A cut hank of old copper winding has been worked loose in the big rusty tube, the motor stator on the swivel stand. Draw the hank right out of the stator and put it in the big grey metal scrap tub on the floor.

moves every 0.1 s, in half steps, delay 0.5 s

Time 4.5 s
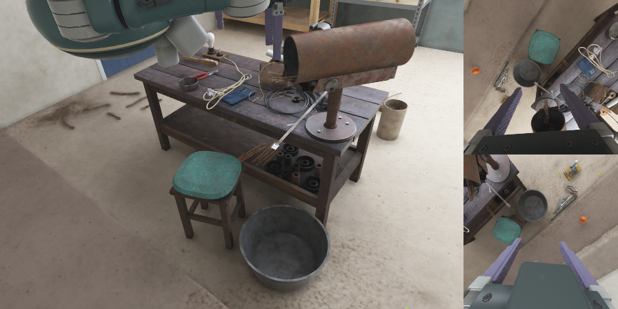C540 R519570434500600500510500400080e502522383 L485576515500600500490500600080e434524535

hold
L505504502505504497500
L516508505511510491500
L529514507517516486500
L540518510524520482500
L550522511530524476500
L556524514535528473500
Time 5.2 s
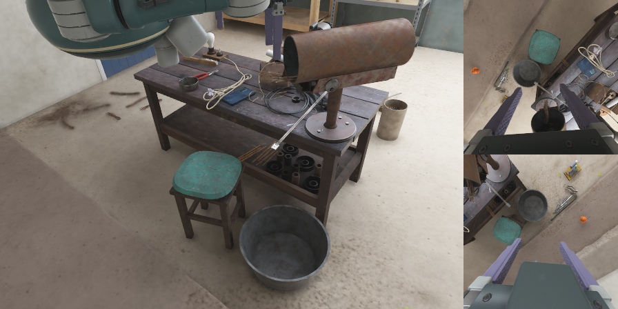C540 R519570434500600500510500400080e502522383 L485576515500600500490500600080e434524535

L558524513537530472500
L560520512536532471500
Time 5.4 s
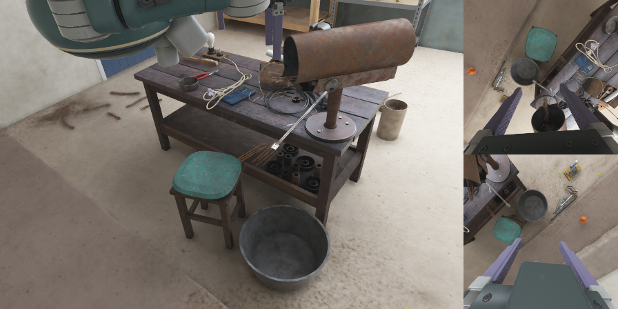C540 R519570434500600500510500400080e502522383 L487577515504600505495495600080e435527535

L556518510536532471500
L552516510537532472500
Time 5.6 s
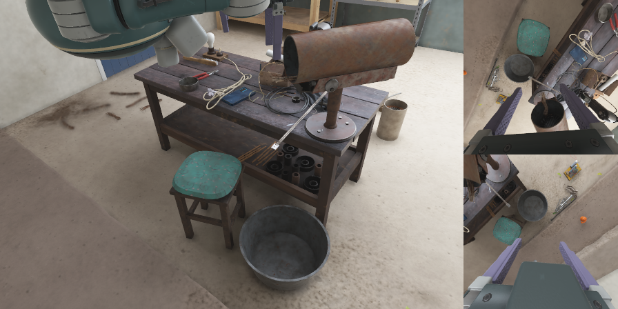C540 R519570434500600500510500400080e502522383 L491579516511598514502486599080e436531535

L548514508537530472500
L543510508536530471500
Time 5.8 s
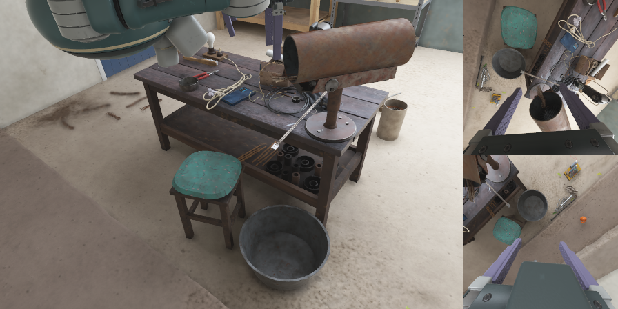C540 R519570434500600500510500400080e502522383 L499583518526593527512469594080e439537533

L538508506536532471500
L532504505536532471500
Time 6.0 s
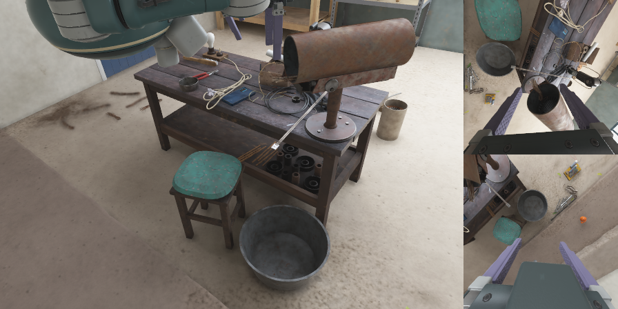C540 R519570434500600500510500400080e502522383 L503584519535587533517459590080e439538533

L527500503537530472500
L522498502537530472500
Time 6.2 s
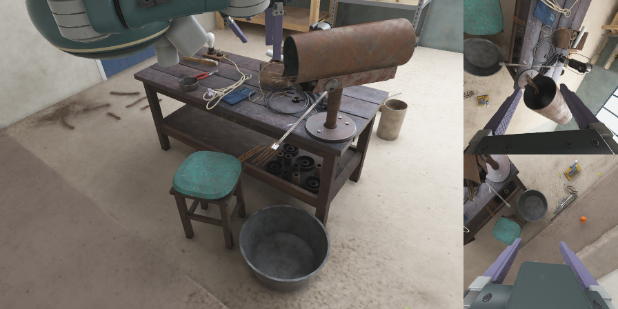C540 R519570434500600500510500400080e502522383 L510586520550576541522443579080e438541532

L519494501537532472500
L513492499537532472500
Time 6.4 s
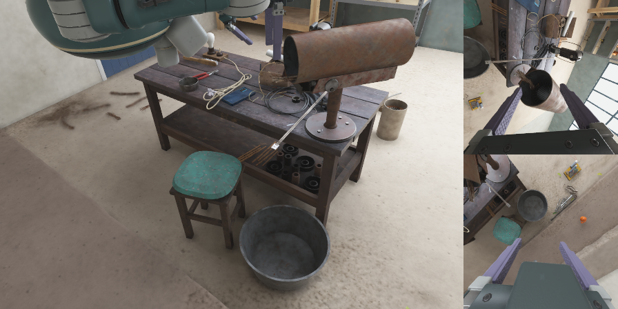C540 R519570434500600500510500400080e502522383 L514587521563564544524431568080e436542532

L511490499536532471500
L510488497536532471500
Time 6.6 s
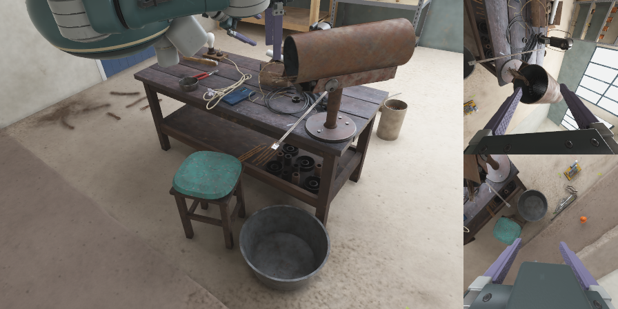C540 R519570434500600500510500400080e502522383 L516587521571555544524423559080e435542532

L509488495534528474500
L506492494531526478500
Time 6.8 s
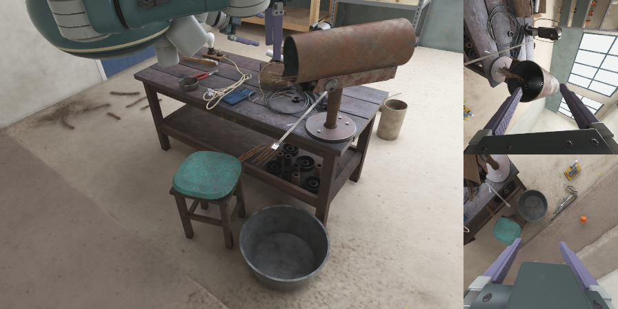C540 R519570434500600500510500400080e502522383 L518587521580542543521413545080e433543532

L503494494524520482500
L502496495517516486500
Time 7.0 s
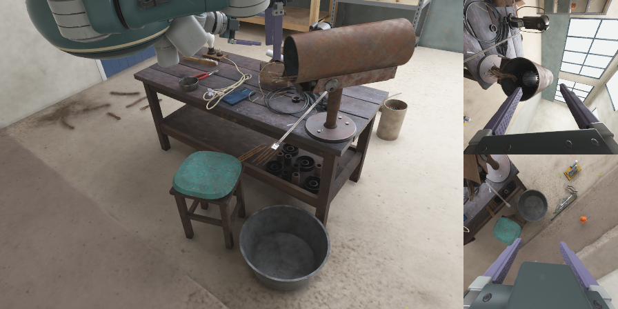C540 R519570434500600500510500400080e502522383 L520586521588528537517406531080e431543532

L503496496511510491500
hold
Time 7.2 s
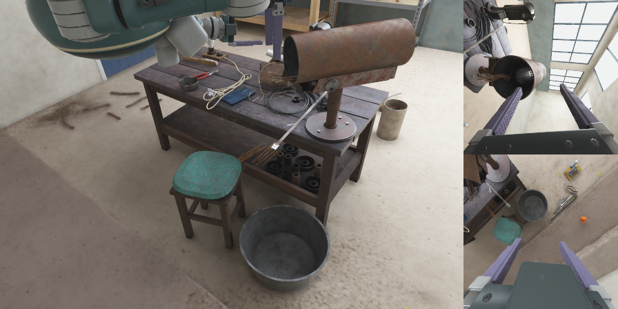C540 R519570434500600500510500400080e502522383 L521585521595512528508401514080e429544531

hold
hold
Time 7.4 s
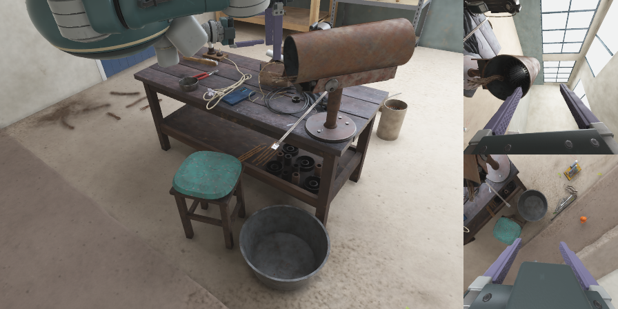C540 R519570434500600500510500400080e502522383 L521584520598503521502400504080e428545531

R500504500 L500502500
R500512500e500512500 L500510500e500512500
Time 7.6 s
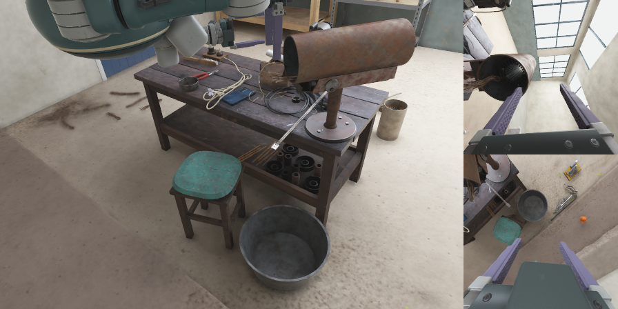C540 R519570434500600500510500400080e502522383 L521584520599499517499400500080e428546531

R500522500e500524500 L500524500e500524500
R500532500e500534500 L500534500e501534502
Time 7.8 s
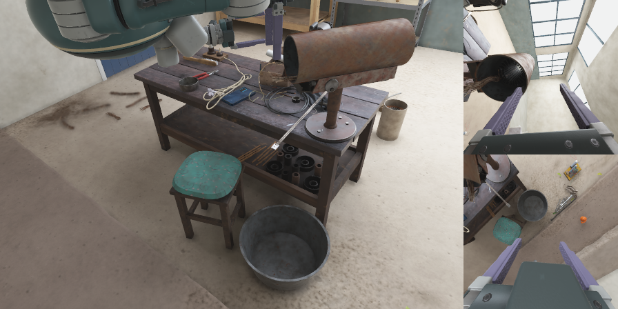C540 R519570434500600500510500400080e502522383 L522584520599499517499400499080e428546531

R500542500e500542500 L500542500e500542500
R500552500e500548500 L500552500e501552497
R500558500e501552497 L498558501e500556496
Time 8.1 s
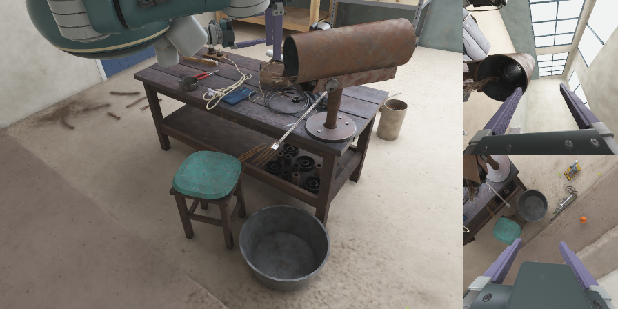C540 R519570434500600500510500400080e502522383 L522584520599498517499400499080e428546530

R500552500e500548500 L500552500e501550497
R500544500e500544500 L500544500e500544500
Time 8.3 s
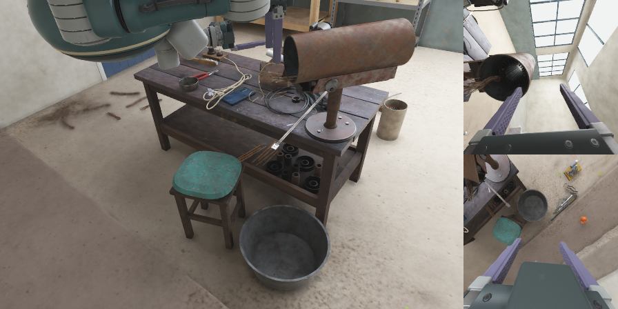C540 R519573434500600500510500400080e502524383 L522586520599499517499400499080e428548530

R500542500e500544500 L500542500e500542500
R500540500e500542500 L500542500e500542500
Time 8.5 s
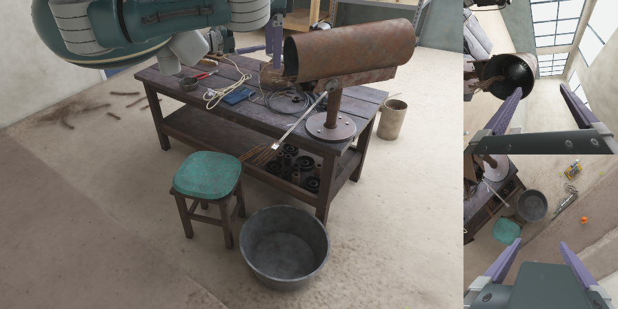C540 R519577434500600500510500400080e502528383 L522591520599498517499400499080e428553530

R500542500e500542500 L500542500e500542500
R500544500e500542500 L500544500e500544500
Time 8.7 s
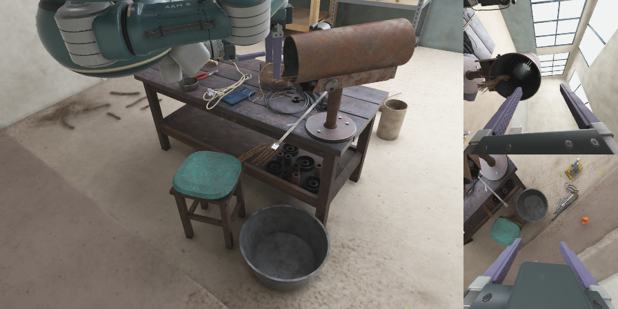C540 R519583434500600500510500400080e502534382 L522597520599498517498400499080e428559530

R500546500e500544500 L498546501e500544500
R500540500e500542500 L500542500e500542500
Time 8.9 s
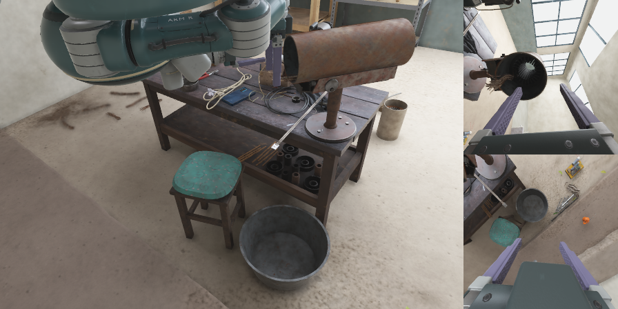C540 R519589434500600500510500400080e502541382 L522602520599498517498400499080e428566530

R500540500e500542500 L500540500e500542500
R500540500e500542500 L500540500e500542500
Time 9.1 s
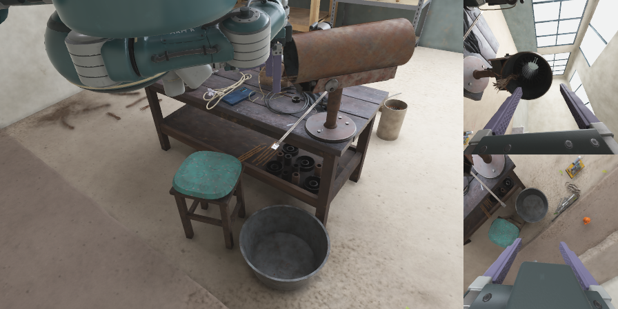C540 R519592434500600500510500400080e502543382 L521606520599498517499400499080e428568530

R500544500e500544500 L500544500e500544500
R500544500e500544500 L500544500e502544499
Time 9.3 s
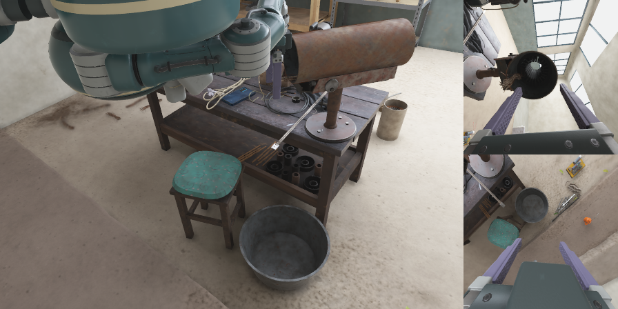C540 R519597434500600500510500400080e502548382 L522610520599498517499400499080e428572530

R500542500e500542500 L500542500e502542499
R500538500e500538500 L500536500e501538502
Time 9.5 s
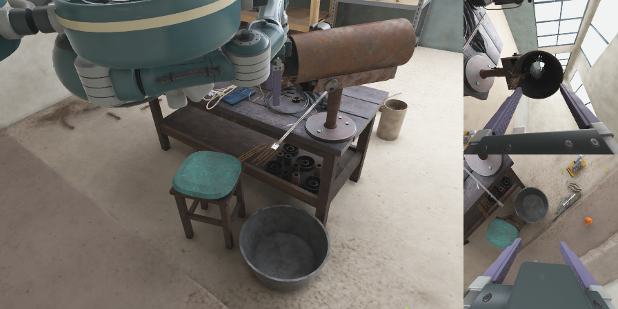C540 R519601434500600500510500400080e502552382 L521615520599498517499400499080e428577530

R500540500e500540500 L500538500e501540502
R500536500e500538500 L500536500e502538503
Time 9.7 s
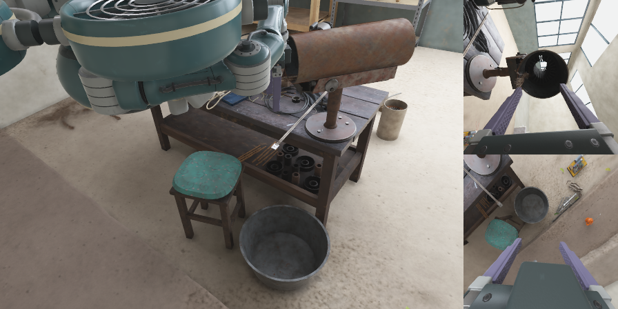C540 R519606434500600500510500400080e502556382 L521619520599498517499400499080e428581530

R500526500e501532502 L500528500e502530503
R500514500e500520504 L500516500
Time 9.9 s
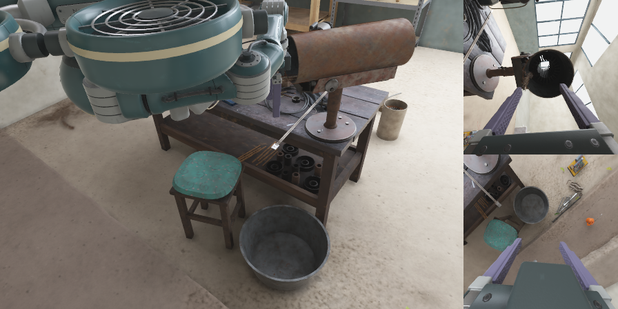C540 R519611434500600500510500400080e502563382 L521625520599498517499400499080e428588530

Re500508500
hold
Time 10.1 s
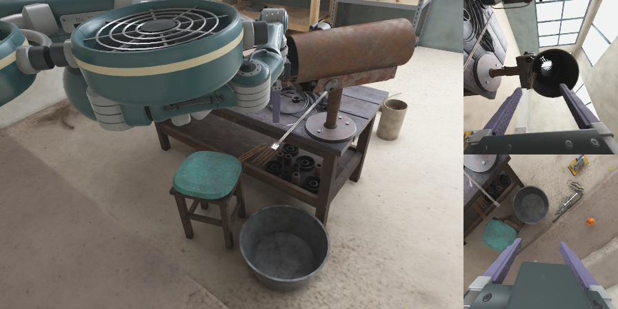C540 R519614434500600500510500400080e502565382 L521628520599498517498400499080e428590530

hold
hold
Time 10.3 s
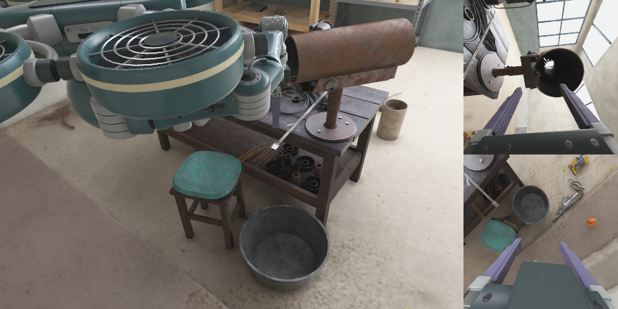C540 R519618434500600500510500400080e502569382 L521632520599498517499400499080e428594530

L500500500
L503500501500500500472
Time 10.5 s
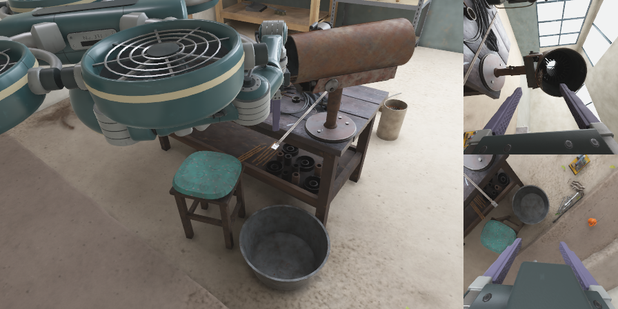C540 R519620434500600500510500400080e502572383 L521634520599498517499400499080e428596531

L516498505
L533498509
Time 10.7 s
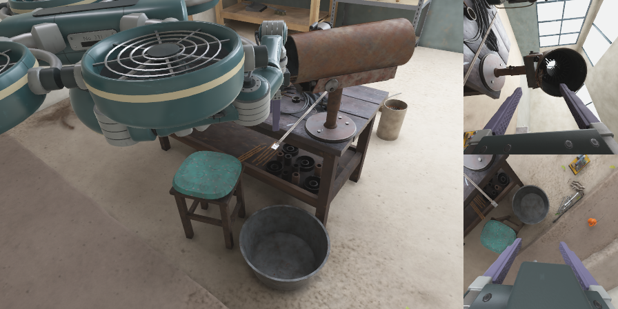C540 R519620434500600500510500400080e502572383 L521634520599498517499400499080e428596531

L553496512
L565498514
L562498513
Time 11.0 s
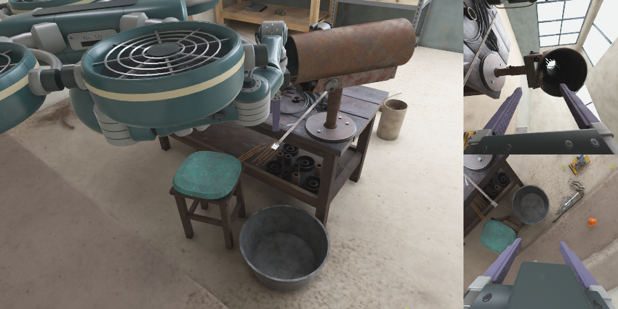C540 R519620434500600500510500400080e502572383 L521634520599499517499400499080e428596531

L552498510
L538500506498500501500
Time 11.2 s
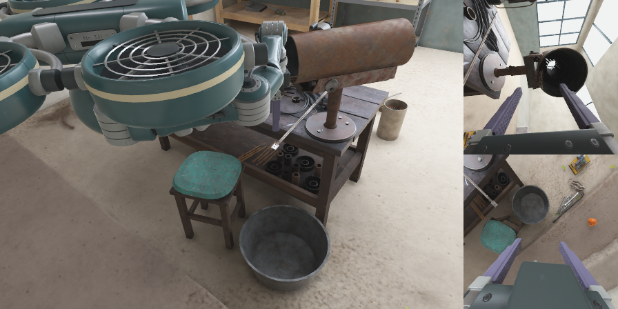C540 R519620434500600500510500400080e502572383 L523634520599499517499400499076e429596530

L528500505
L515500503
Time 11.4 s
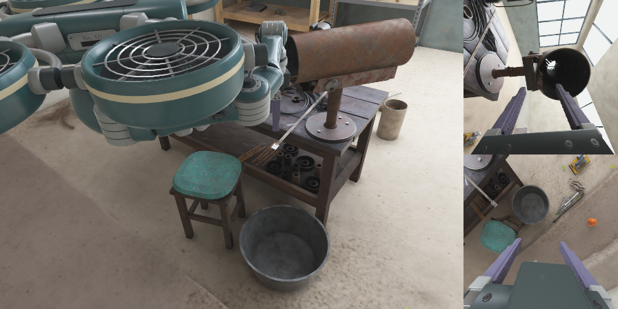C540 R519620434500600500510500400080e502572383 L528633521599498517498400499058e430598530

hold
hold
